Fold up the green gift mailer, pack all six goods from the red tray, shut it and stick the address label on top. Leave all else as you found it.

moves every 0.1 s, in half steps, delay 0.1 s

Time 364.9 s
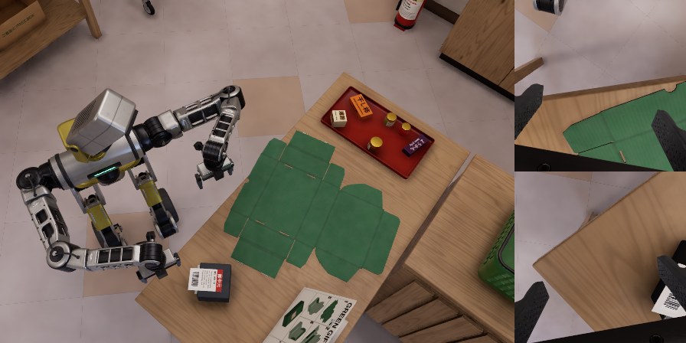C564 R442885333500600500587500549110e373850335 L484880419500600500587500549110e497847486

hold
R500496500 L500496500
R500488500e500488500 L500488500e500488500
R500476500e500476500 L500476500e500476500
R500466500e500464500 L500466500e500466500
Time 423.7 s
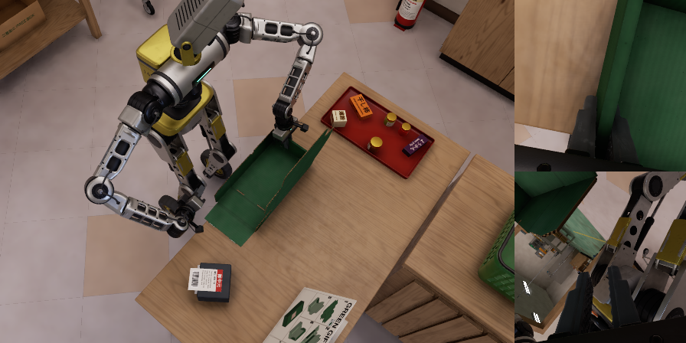C564 R470895417528544585440577480017e395834386 L556906472520597484439500421009e567818540

R503506520472472461500 L505502518
R503506520475472463500 L504502516500498500500
R506506521475472463500 L504502516
R508508521474472461500e501494497 L505502518
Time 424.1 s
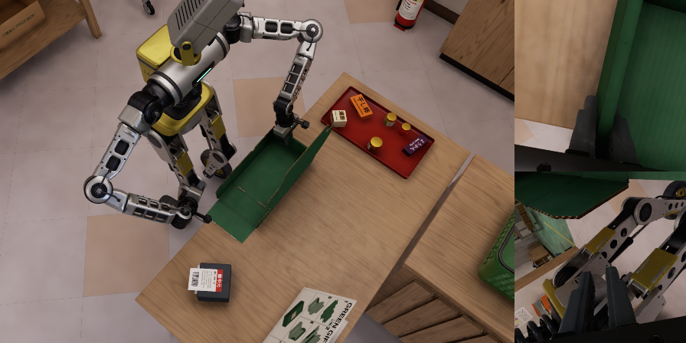C564 R470897421524553581471584454013e394834386 L556906475520597484440500420009e567817543

R510506520474472461500 L503502518
R510506520474472461497 L503502518e499490509
R510506520475472463500 L503502518e499490509
R510506520475472463500 L503502518e498500516
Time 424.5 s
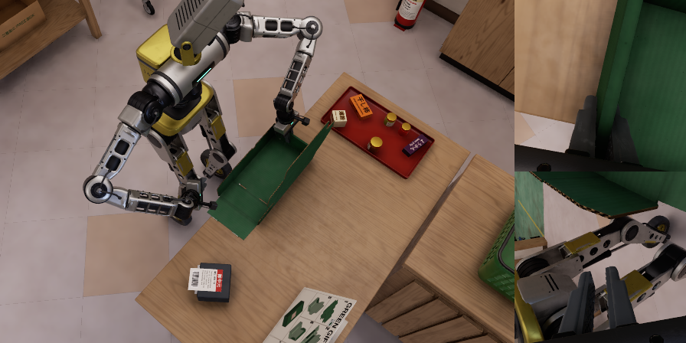C564 R472898426524561575507576436011e394833386 L557906479520597485440500420009e567816546

R512504519476472460500 L503502518
R513504517476472460500 L505502519500498500500
R513504517474472461500 L503502518
R513504518474472461503 L503504518
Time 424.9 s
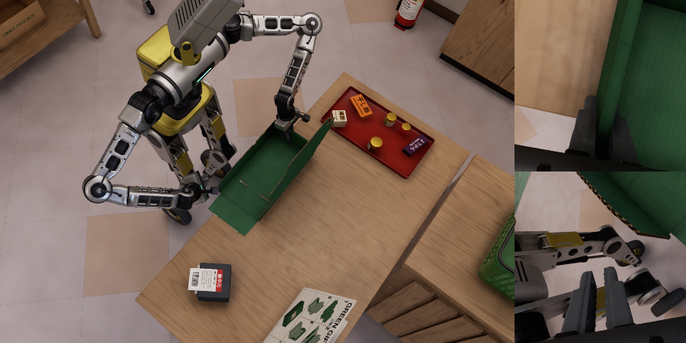C564 R474899430528567569541556428010e393833386 L558906483521597485440500420009e566816550

R515504516474472461500 L503504518
R517506515474474461494 L503504520
R518506514474474461500 L503504518
R518504514476474464500 L503504518
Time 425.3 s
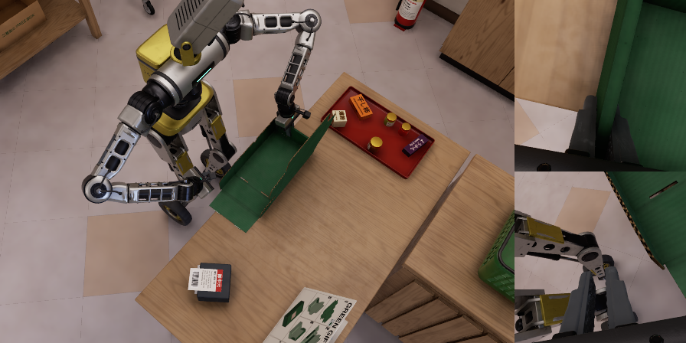C564 R477900433535571562569526432004e393834387 L558906486521597485441500420009e566816554

R520504514483482472500 L503504518
R520504514489490483495 L503504518500498500500
R520504512495494493500 L503502518
R521504511 L503502518
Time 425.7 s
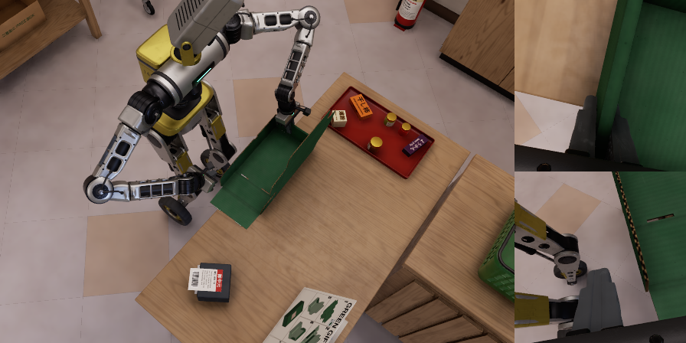C564 R481902436541571558581501441000e394837388 L559906490521597485441500419009e565816558

R521504509 L503502518
R524504506 L505502518
R538502488
R555500470 L501502504
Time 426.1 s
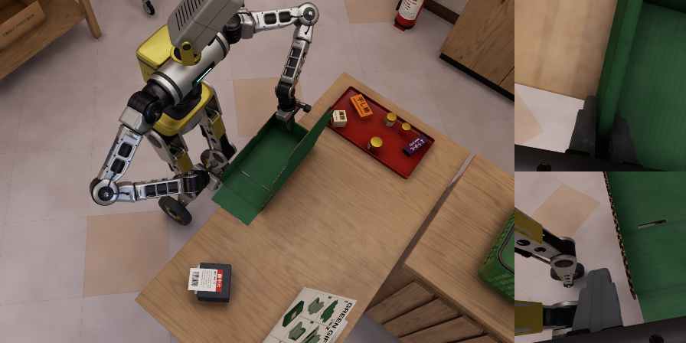C564 R486902438541571558581500442000e397843389 L559906494521597485441500419009e563815562

R567498472
R573500489
R575500510
R571498528
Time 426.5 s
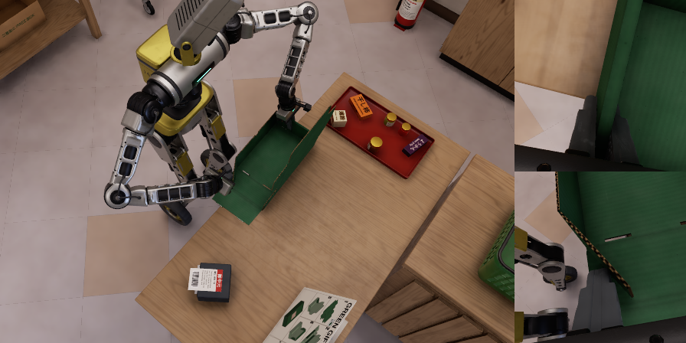C564 R499902434541571558581501442000e407851389 L559906494521597485442500419009e563815563

R560498544
R541500546
R509496501
R480490448
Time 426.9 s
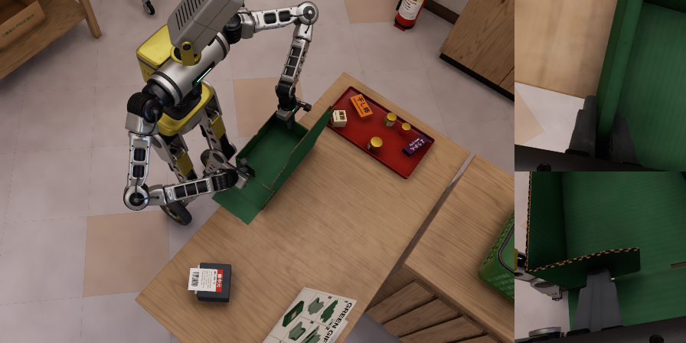C564 R512902442541571558581501442000e420859392 L559906494521597485441500419009e563815563

R467488420
R471488419500500500530
R488488419
R506484416500500500540
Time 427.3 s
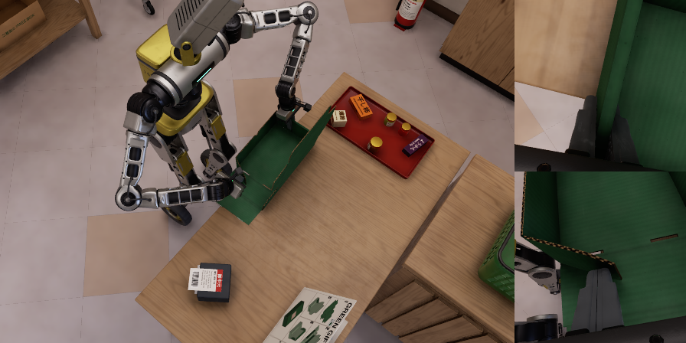C564 R507900428541571558581501442013e413852388 L559906494521597485441500419009e563815563

R525482420500500500540
R539482423500500500540
R549482426500500500540
R550490436
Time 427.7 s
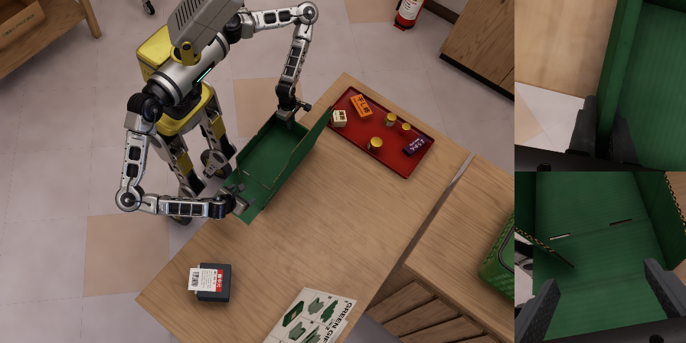C564 R511896411541571558581501442093e418850386 L559906494521597485441500419009e563815563

R549522483
R540552532
R509544550
R476516543
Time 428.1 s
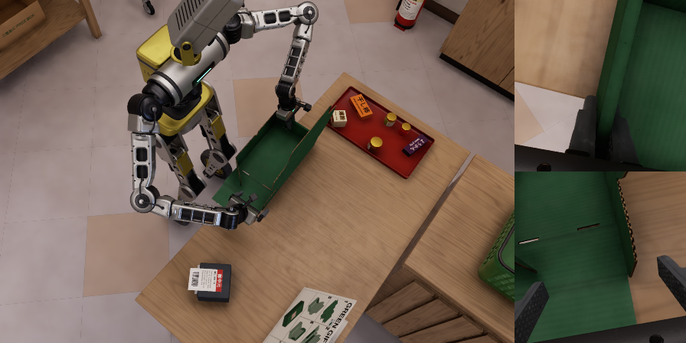C564 R521900406541570558581501442110e429853387 L559906494521597485441500419009e563815563

R459504537
R460504537500500500490
R474502544
R492500552500500500488
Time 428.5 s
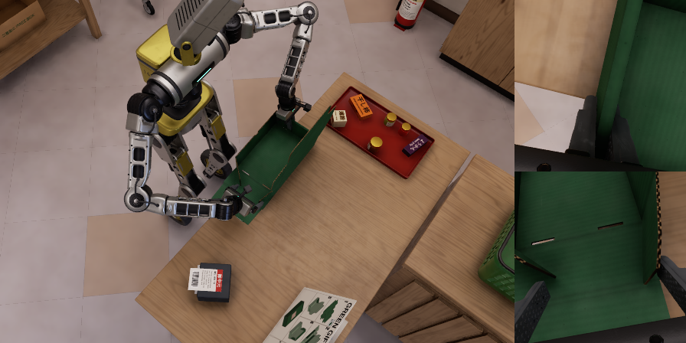C564 R515902415541571557581500441100e421854388 L559906494521597485441500419009e563815563

R516500558
R531500559502500499488
R537500557
R533500547 L501496497503498497500
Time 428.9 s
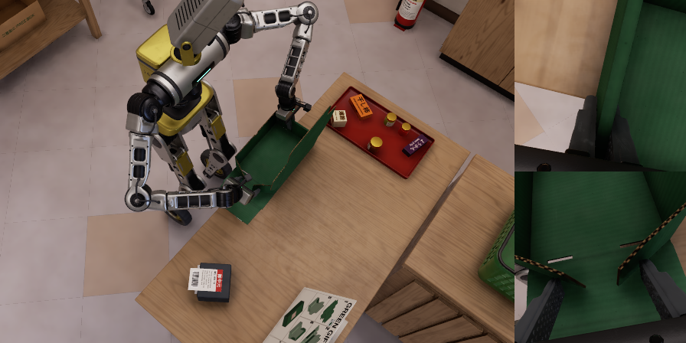C564 R517902427542571557581500441076e423856390 L559906494521597485441500419009e563815563

R518500525502500499500 L497466493514498491500
R500500500505500496500 L492430486525500482500
R491502488507500495500 L484412480530500478500
R491504486507500495500 L478412476530500478500
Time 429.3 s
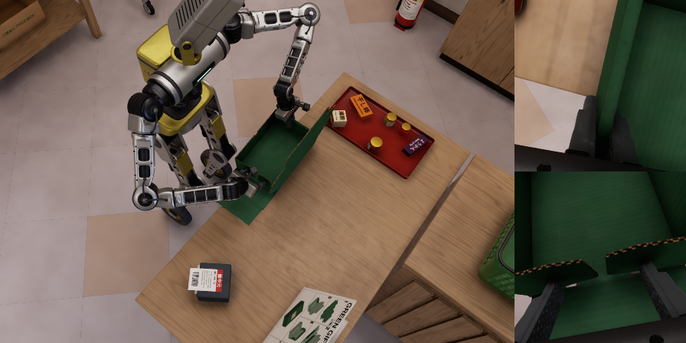C564 R521902432542569559581500441076e426859391 L558899493527596494442511419009e565813557

R494504490506500493500 L475416475532502477500
R492506490506500493500 L474418471532502477500e499454380
R491508488507500495500 L472422466534502476500
R491508488507500495500 L470424460534502476500e475446368
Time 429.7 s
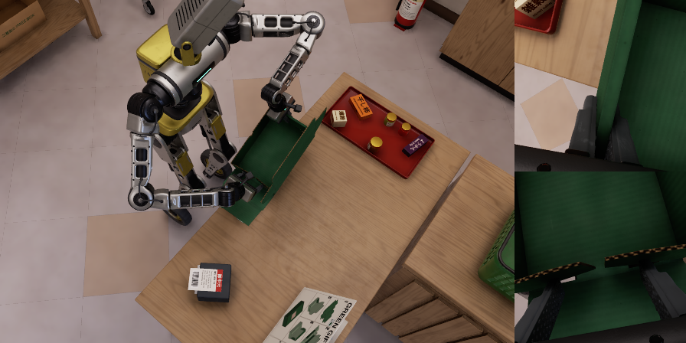C564 R519903430545565562581500441076e423859392 L554881488542590514446537424009e567804537

R492510490507500495500 L469426454534502476500e454426363
R492510490505500496500 L473432452532502477500e436416372
R495508493 L483458468520500486500e450446421
R499502498502500499500
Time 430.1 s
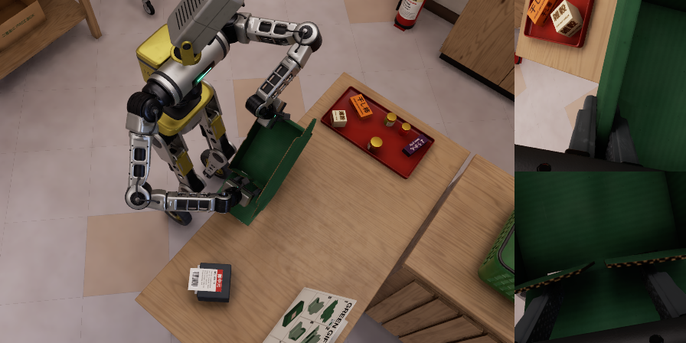C564 R517905427547560564581500441076e420859393 L547865479555577532453561436009e559790510

R501500502
L501500502
L496496495505500496500
R498504494504500499500 L483476472517500487500e454470441
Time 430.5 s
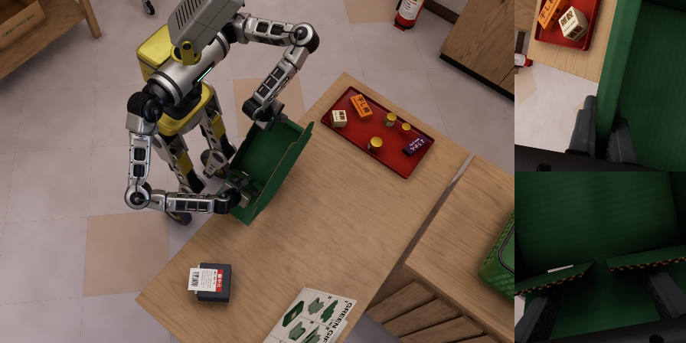C564 R517906427547560565581500441076e420860393 L547863477556575534454563437009e557788507

R496508491505500496500 L471460453525500482500e416448408
R495508491 L477468462520500486500e430462430
hold
L503502501503500497500
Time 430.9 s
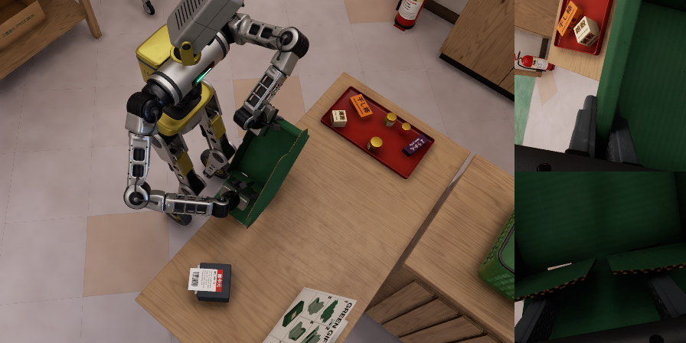C564 R516907426548557566581500441076e419860394 L542857470562566542460573445009e545780495

hold
L500500500
R497498499500500500503
R485490489500500500503
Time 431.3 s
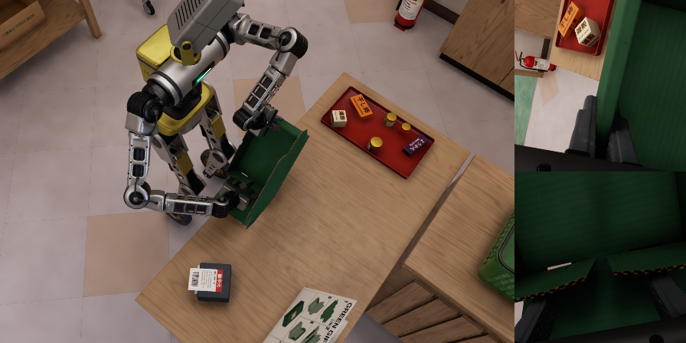C564 R516907426548557566581500441076e419860394 L542857470562566542460573445009e545780494

R472482478503500501494
R467478474507506502500
R465476477512514504500
R464478479518520508500
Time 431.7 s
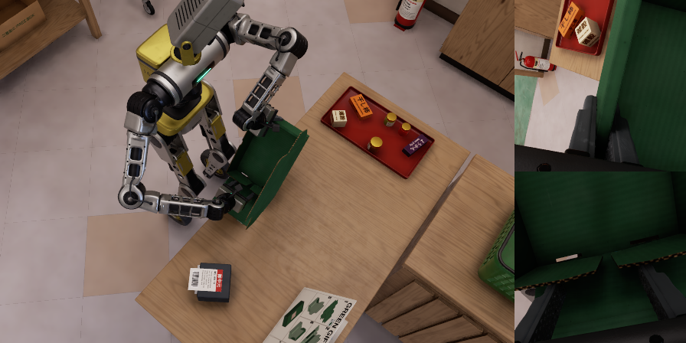C564 R511904422549556566580502440073e414857392 L542857470562566542460573445009e545780494

R464480479523526510497
R462484480523528510500
R461486483525528510500
R459490483525528510500
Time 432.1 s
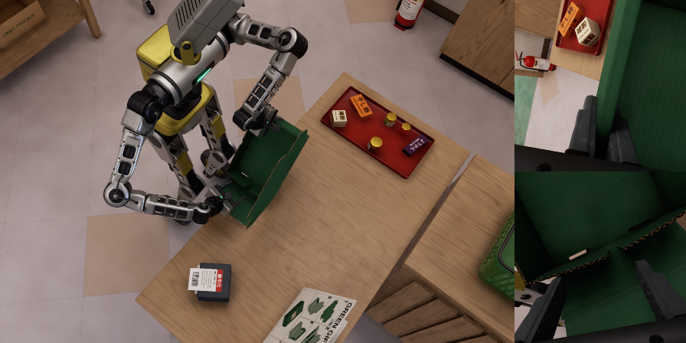C564 R503899418557550565567517428070e403852391 L542857470562566542460573445009e545780494

R458496484523528510497
R457498489523528510500
R457500493525528510500
R455502494525526510500
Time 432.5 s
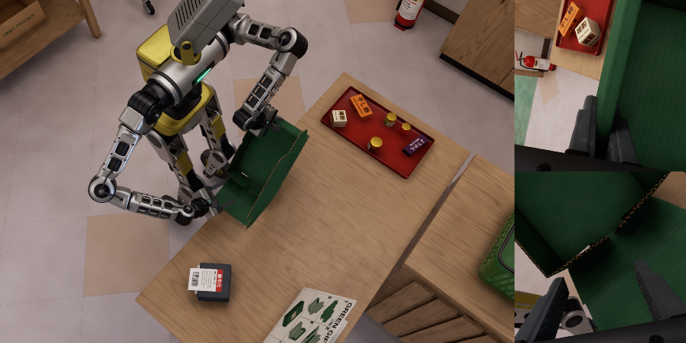C564 R494898414567544560549535420067e392845393 L542857470562566542460573445009e545780494

R455504494523526510500
R455506496523528510500
R455508496523528510496
R457508493525528510500
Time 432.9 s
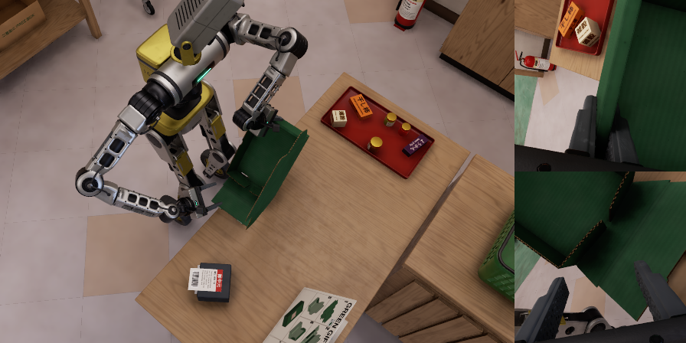C564 R484899413575539553529552420067e384838395 L542857470562566542460573445009e545780494

R457506493525528510500
R457510493523528510500
R459516494523528510497
R467526493523528510500
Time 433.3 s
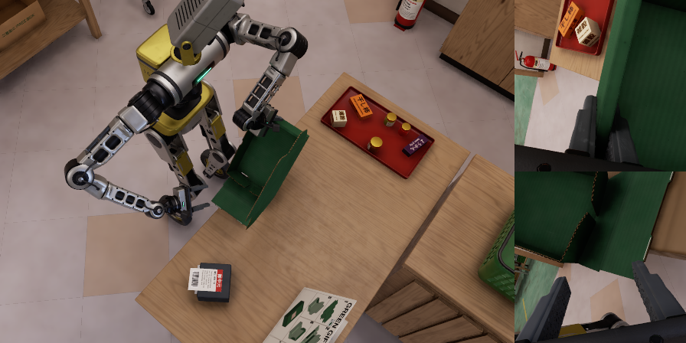C564 R475900412583537543507568427063e377832399 L542857470562566542460573445009e545780494

R476536492523528510500
R488544490525528510500
R498548490525528510497
R505548490523528510507
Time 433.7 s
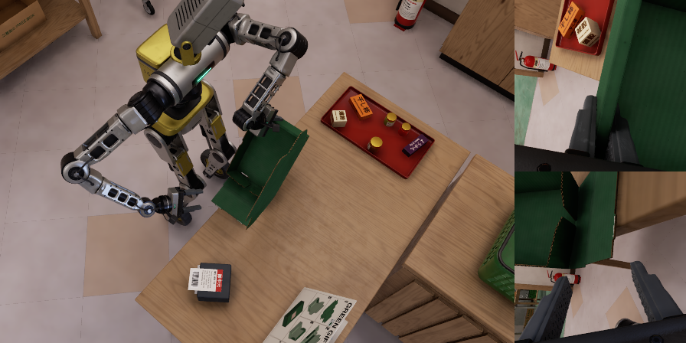C564 R470907410588537531488580441060e373836405 L542857470562566542460573445009e545780494

R504548494521526511500
R502548495516520509500
R504550494510512505500
R511568496
